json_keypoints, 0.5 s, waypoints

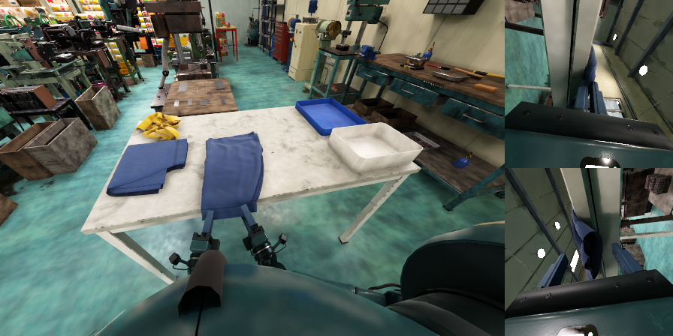R 426 -56 -17, 94 26 22, 23 0 -97, 82. L 428 58 5, 95 -26 14, -15 0 99, 6. Base. Head -12 44. Camera 110 -17 509, 70 -15 -69, -21 -98 0
{"right": {"points": [312.9, -87.8, -43.5, 414.2, -56.4, 32.3, 437.2, -56.5, -66.8]}, "left": {"points": [313.2, 88.9, -12.3, 425.9, 57.7, 17.7, 429.7, 57.7, -7.8]}, "base": [0.0, 0.0, 0.000], "head": [-0.211, 0.767]}

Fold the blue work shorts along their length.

{"right": {"points": [333.5, -88.0, -41.8, 434.9, -56.6, 33.8, 457.9, -56.7, -65.4]}, "left": {"points": [312.1, 89.2, -12.2, 425.4, 57.9, 13.9, 428.2, 58.0, -5.9]}, "base": [0.2, 0.0, 0.000]}
